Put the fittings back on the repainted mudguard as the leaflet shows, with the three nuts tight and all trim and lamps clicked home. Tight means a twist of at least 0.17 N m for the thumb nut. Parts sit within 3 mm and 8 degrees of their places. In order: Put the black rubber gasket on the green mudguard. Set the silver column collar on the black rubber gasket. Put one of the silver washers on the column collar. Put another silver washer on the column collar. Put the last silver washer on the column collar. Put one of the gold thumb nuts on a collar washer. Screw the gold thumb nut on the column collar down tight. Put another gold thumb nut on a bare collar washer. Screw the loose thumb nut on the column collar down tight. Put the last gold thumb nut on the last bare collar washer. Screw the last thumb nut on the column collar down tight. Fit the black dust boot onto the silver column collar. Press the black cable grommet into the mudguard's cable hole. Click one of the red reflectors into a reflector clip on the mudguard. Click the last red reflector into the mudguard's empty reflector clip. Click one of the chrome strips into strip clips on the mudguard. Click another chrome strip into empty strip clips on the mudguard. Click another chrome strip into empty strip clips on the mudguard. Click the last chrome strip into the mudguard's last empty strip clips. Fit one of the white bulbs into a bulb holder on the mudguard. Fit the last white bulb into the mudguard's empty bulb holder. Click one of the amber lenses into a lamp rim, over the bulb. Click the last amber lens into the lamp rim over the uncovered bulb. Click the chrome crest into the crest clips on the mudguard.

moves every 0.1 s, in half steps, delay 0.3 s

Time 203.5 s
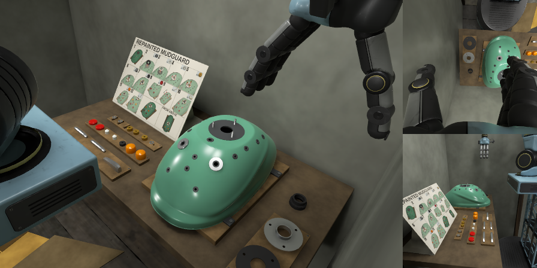C535 R545546339500600500425500566152t500408676i530590678m500590678r470590678e439432341

hold
Ri500503499r500503499
Ri500513494r500513494
Ri500520490r500520490
Ri500528482r500528482
Ri500522485r500522485
Ri500515489r500515489
Ri500507494r500507494
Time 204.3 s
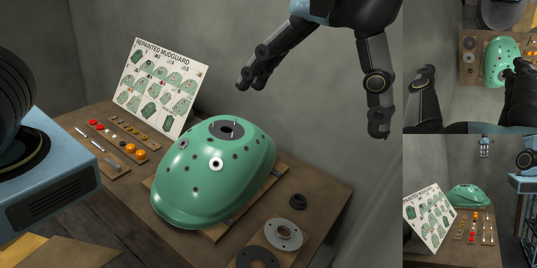C535 R545546339500600500425500566152t500408676i530605671m500590678r470605671e439432341

hold
Ri500501499r500501499
R498506500t500504500m500497500
R496514499500498500500t500507500m500493500
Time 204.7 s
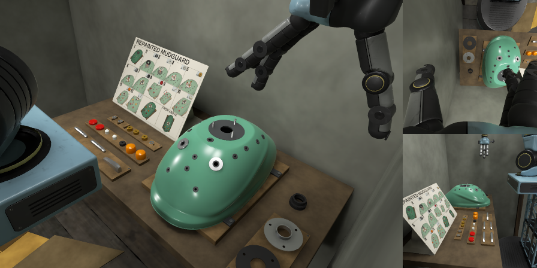C535 R545546339500600500425500566152t500407676i530623659m500590678r470623659e439432341

R494528499500494500500t500510500m500490500
R494544499500492500500t500511500m500490500
R492560502500490500500t500510499m500490499
R490572502500490500500t500508499m500489499
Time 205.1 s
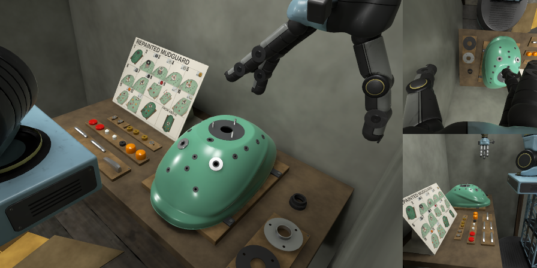C535 R545548339500600500424500565149t500413676i530622659m500585679r470622659e439432341

R490580502500488500500t500506499m500489499
R492584502500488500500t500506500m500490500
R492586502500488500500t500507500m500490500
R490584502500486498500t500508500m500489500
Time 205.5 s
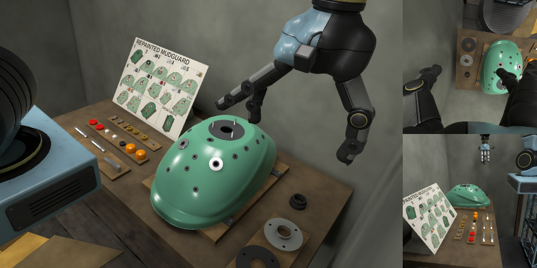C535 R543562340500600500419500559124t500424676i530623659m500571678r470623659e443433342

R488580503500486498500t500508500m500488500
R488578503500488500500t500509500m500488500
R488580503502488500500t500509500m500488498
R489582505502488498500t500509500m500488493
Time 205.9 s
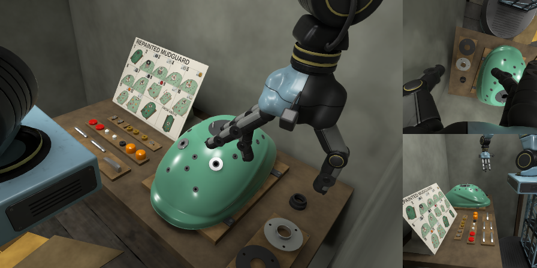C535 R541581340500600500414500550104t500431676i530623659m500559678r470623659e453435342

R489582505500488498500t500509500m500488488
R492580502500488500500t500509500m500489485
R494580499500488500500t500509500m500496493
R495580495500488500500t500510496m500497494e566532475
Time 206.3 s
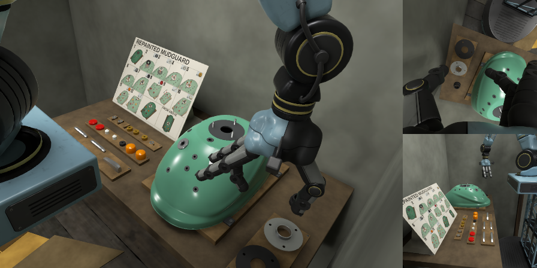C535 R539599341500600500409500542079t500440676i530623659m500543673r470623659e465439343

R495580497500486498500t500511491m500498497e569538460
R495584497502486498500t500511486m500497497e571542461
R496584501502488500500t500511485e573548469
R497580505500488500500t500504492e569550478
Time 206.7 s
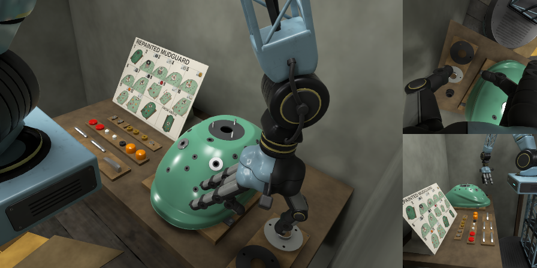C535 R538617340499600499406500533060t500451674i530623659m500535662r470623659e480445341

R497572503500488498500t500501496e560546486
R495562503500490498500t500500498e552542492
R496548499500494500500t500502498e541534499
R498536498500496500500t500499503m500498500
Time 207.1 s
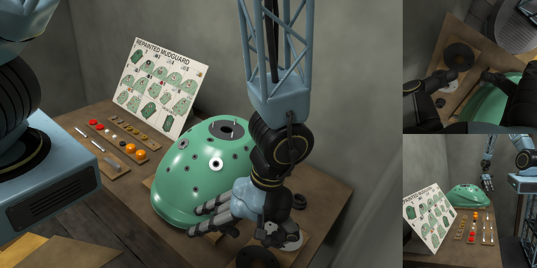C535 R537635341499600500403499523046t500463659i530623659m500533660r470623659e496456334

R498522498t500502502i500499500m500494498r500499500
Rt500502500i500502498m500501500r500502498
R500500500i500502498m500498499r500502498
Ri500505496m500503501r500505496
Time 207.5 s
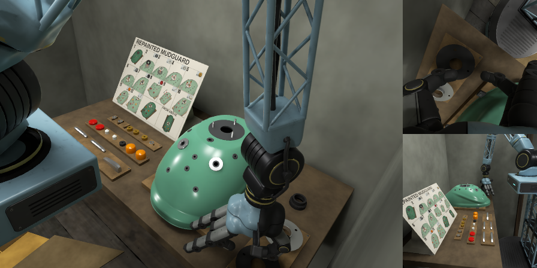C535 R536645341499600500402499519045t500463659i530623659m500532660r470623659e505464334

Ri500505496r500505496
R500516498
R499540496500498500500
R501546496
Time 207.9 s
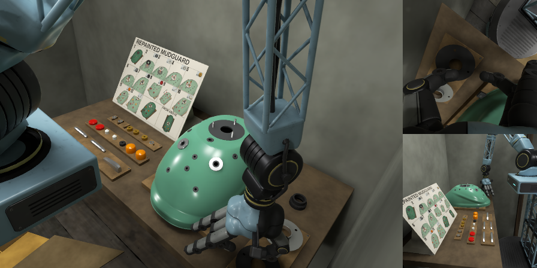C535 R536645341500600500402500519042t500465658i530622659m500531659r470622659e506465334

R502532498
R500516500
hold
hold
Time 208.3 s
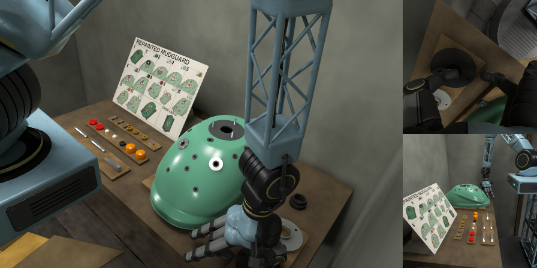C535 R536653340499600500402499518043t500465658i530623658m500532660r470623658e512470335

Rt500502500
Rt500505500m500496500
Rt500506500m500495500
Rt500505500
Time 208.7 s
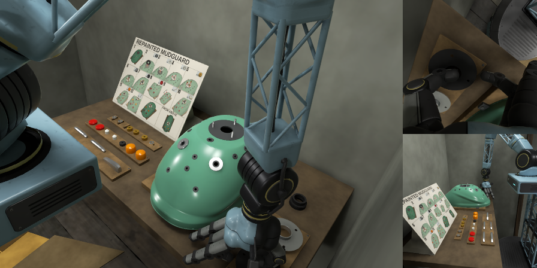C535 R536654340500600500402500518043t500465658i530623658m500532660r470623658e513472336

Rt500504500m500495500
Rt500503500m500495500
Rt500503500m500495500
Rm500495500
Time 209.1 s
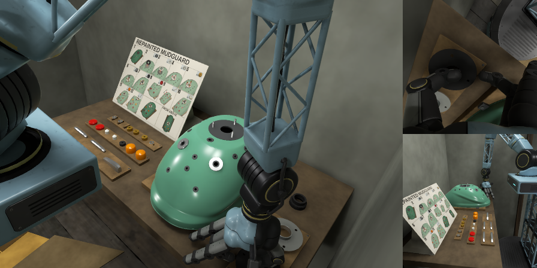C535 R536654340500600500402500518034t500471658i530623658m500528660r470623658e513472336

Rt500498499m500495500
Rm500499500
Rt500501499i500500499m500498499r500500499
R500498500t500503499i500497502m500498499r500497502
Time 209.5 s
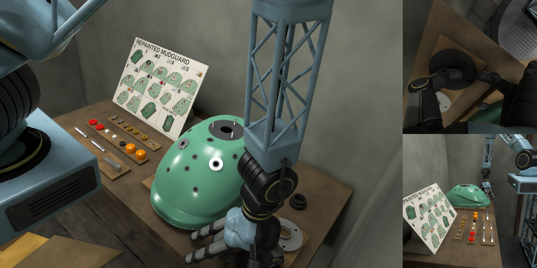C535 R536654340500600500402500518026t500473658i530623658m500522660r470623658e513472336

R500494500i500496503r500496503
R498494500i500498501r500498501
Ri500501499m500497499r500501499
hold
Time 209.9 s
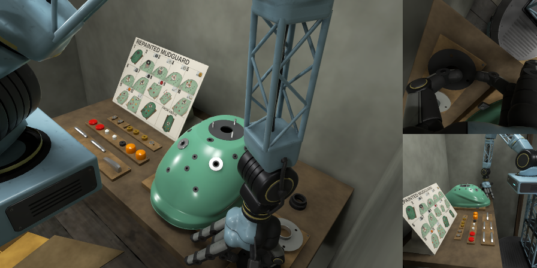C535 R536654340500600500402500518025t500473658i530618663m500521660r470618663e513471336

Rt500502500i500504497r500504497
hold
R500498502
R500492500e500492498
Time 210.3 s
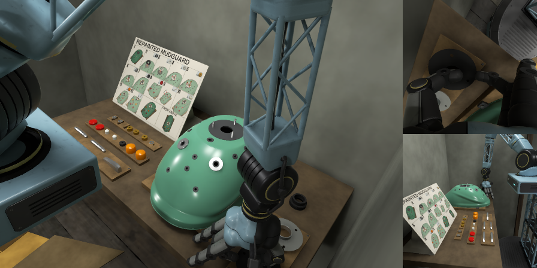C535 R536653340500600500402500518024t500473658i530613667m500520660r470613667e513471336

R500484500e500484498
R500478500e500478500
R500474500e500474500
R500468500e502468500
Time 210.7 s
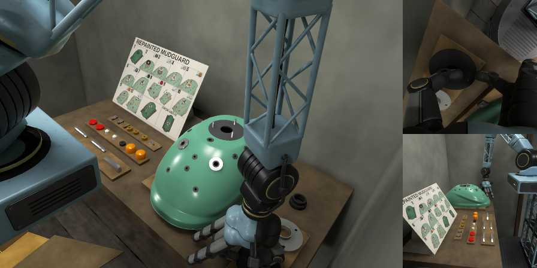C535 R536652340500600500402500518023t500474658i530615665m500520659r470615665e512470335

R500460500e500460500
R500454500e498456498
R500450500e493452497
R500452500e496454499
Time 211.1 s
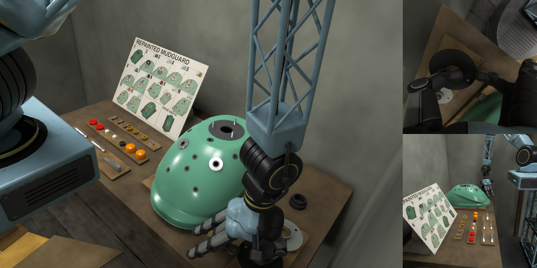C535 R536645340500600500402500518023t500474658i530616665m500520659r470615665e512464335

R500454500e496454499
R500460500e500460500
R500462500e502462500
R500460500e502460500
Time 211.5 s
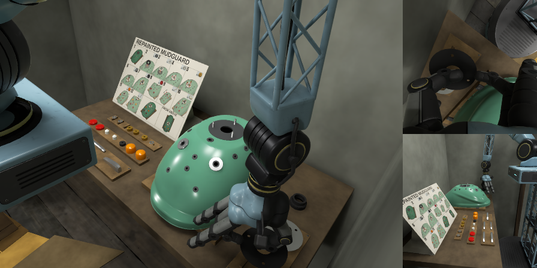C535 R536635340500600500402500518022t500474658i530616665m500519659r470616665e511454335

R500456500e498456498
R500458500e498458500
R500462500e500462500
R500464500t500502499i500501499r500501499e502462500
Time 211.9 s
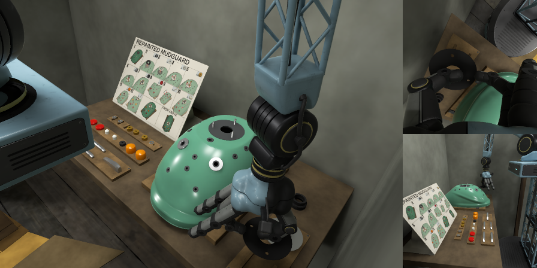C535 R536626340500600500402500518022t500474658i530616665m500519659r470616665e511445335

R500462500e502462500
R500458500e498458500
R500462500e500462502
R498464500e502462500
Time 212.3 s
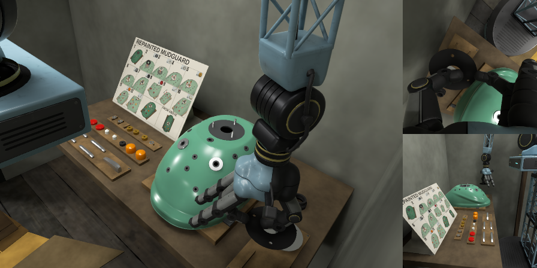C535 R536617340500600500402500518022t500474658i530615665m500519659r470615665e511436335

R500458500e500458498
R500456500e500456500
R500456500e500456500
R500460500e500458500
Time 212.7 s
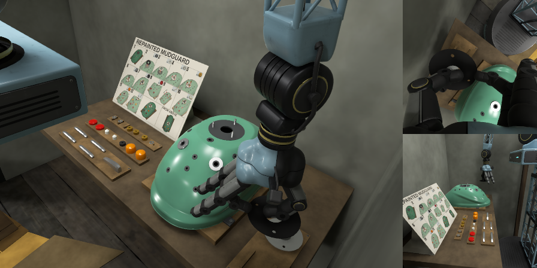C535 R536609340500600500402500518021t500475658i530613667m500519659r470613667e511428335

R500460500e500460500
R500458500t500502500m500498500e498458500
R500458500e498458500
R500462500e500460500
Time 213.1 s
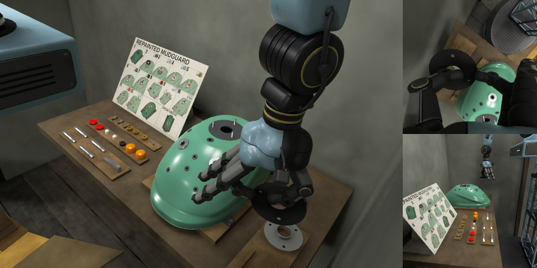C535 R536599340500600500402500518021t500475657i530613667m500519659r470613667e511418335

R500464500t500502499m500497499e502462500
R500464500e502462500
R498460500e500460500
R498458500e498458500
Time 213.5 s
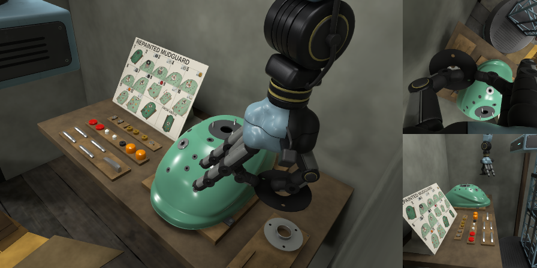C535 R536591340500600500402500518020t500476658i530613667m500519660r470613667e511410335

R500460500e500460500
R500460500e500460500
R500460500e500460500
R500460500e500460500
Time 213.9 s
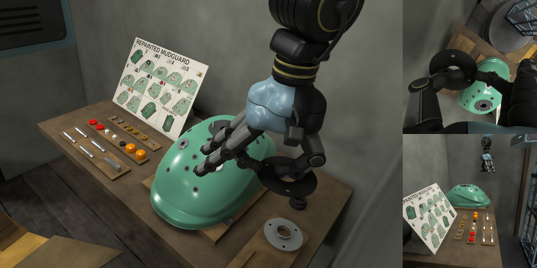C535 R536582340500600500402500518019t500476658i530613667m500518660r470613667e511401335

R500460500e500460500
R502462502e500460500
R505464505500500500500e502460500
R510464506e502458500
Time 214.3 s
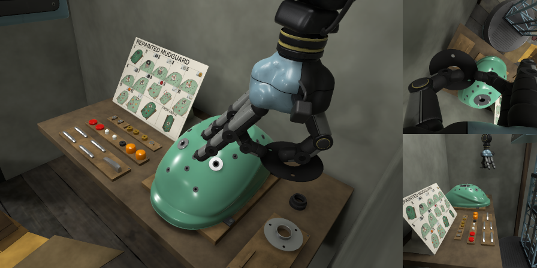C535 R536573340500600500402500518019t500476657i530613667m500518660r470613667e511392335

R513512505e511504504
R516532507498500502500e502524502
R516526507498500502500e500518502
Re498520500
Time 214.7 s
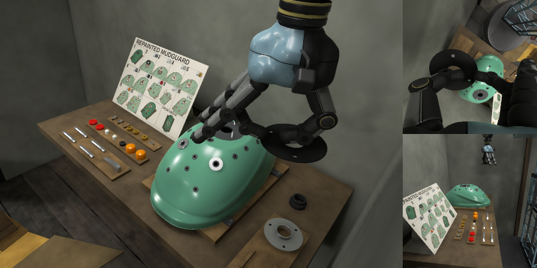C535 R534565339501600500402501518018t500476657i530613667m500518660r470613667e511384335

hold
R514506507
R512516506e502510500
R512524506e500518500
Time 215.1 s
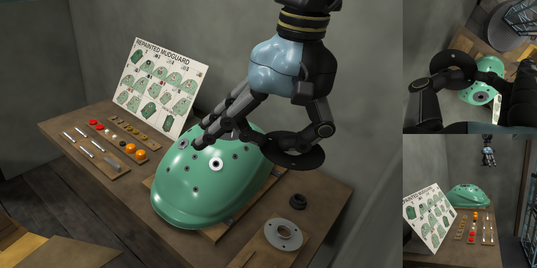C535 R535568339500600500402500518018t500476657i530613667m500517659r470613667e511387335

R510522508e498516500
Re500506500
hold
hold
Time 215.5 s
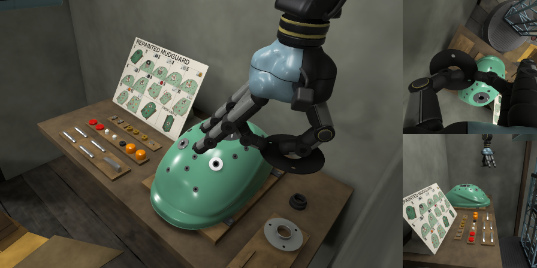C535 R535571340500600500402500518018t500476657i530613667m500517659r470613667e511389335

Rt500502500m500498500
hold
R507502513500498500500
R503502524500496500500t500502500m500497499
R497510542498492500500
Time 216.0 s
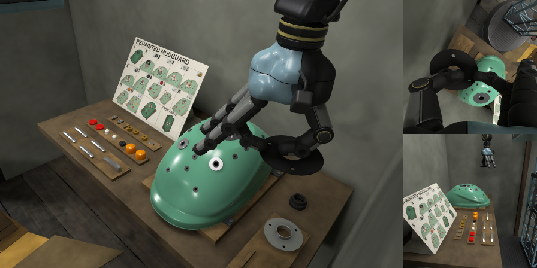C535 R535571340500600500402500518017t500477657i530613667m500517659r470613667e511389335

R493522559498490502500
R487536577500486502500
R485544586500484500500
R482548592500482500500
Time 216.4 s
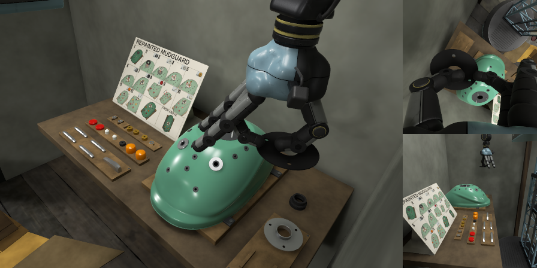C535 R534571344500600500401500515016t500477658i530613667m500516660r470613667e511390339

R482548592498482500500
R484550590498482500500
R484552592500482500500
R482554592500482500500
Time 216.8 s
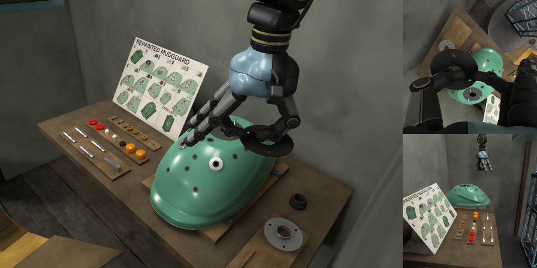C535 R530580361500600500400500503015t500478658i530613667m500516660r470613667e516396356

R482554590500482500500
R482556590500482500500
R486558589500482500500
R485558588500482500500
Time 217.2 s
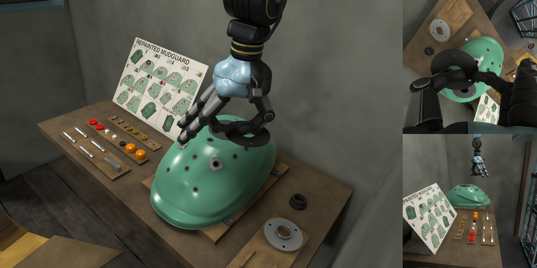C535 R525590380500600499401500490014t500478658i530613667m500516659r470613667e517406379

R484556582500482500500
R485550569500486500500
R492544553500488500500
R495544542500490502500
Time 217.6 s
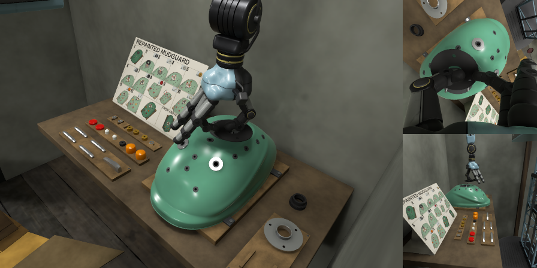C535 R520602398500600499403500477014t500478658i530613667m500516659r470613667e515417399

R495554540
R506504507498500500500 B500500500
R506504507498500502500
hold
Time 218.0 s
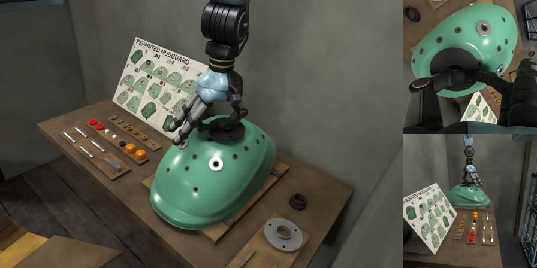C535 R518606405503600500404502471015t500479655i530613667m500517657r470613667e511422409

hold
R507508503
hold
R507508505
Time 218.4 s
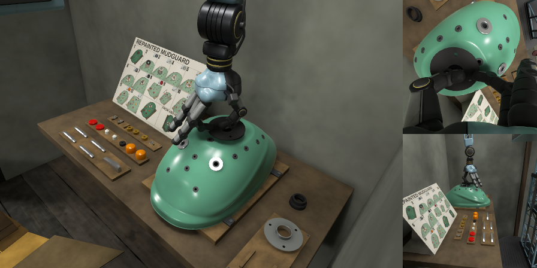C535 R518606406504600501404504472014t500478657i530613667m500516659r470613667e509422411

R507504511
R506502519
R507502523
R507500523
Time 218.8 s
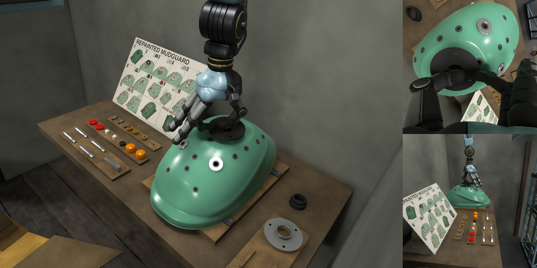C535 R518606406504600500404503472014t500479657i530613667m500516659r470613667e509422410

R507502523
R508502517
R506504509
hold
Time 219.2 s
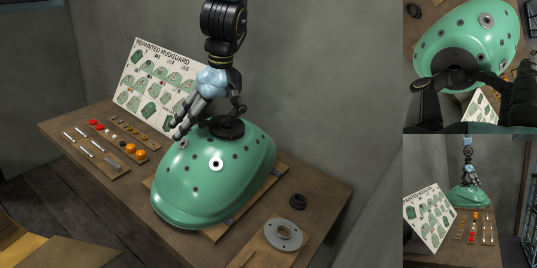C535 R518605409503600500404503472014t500478658i530613667m500516659r470613667e508421411

hold
R507504505
R507500505497496503500
R507496505495490503500
R511496504491488504500
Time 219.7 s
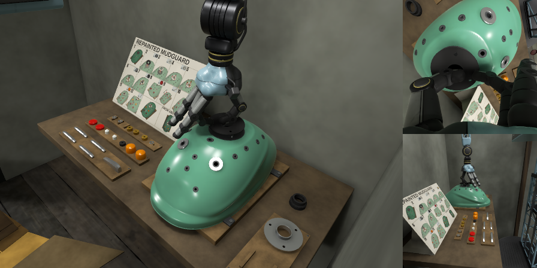C535 R518605411503600500404503471014t500478658i530613667m500515659r470613667e508421411

R513498503491488504500
R511500504495492503500
hold
R507504503
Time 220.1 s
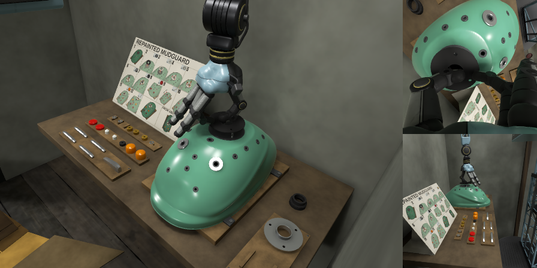C535 R518604411502600496406500466014t500478658i530613667m500515659r470613667e508420411

R507504503498500500500
hold
hold
R506508501
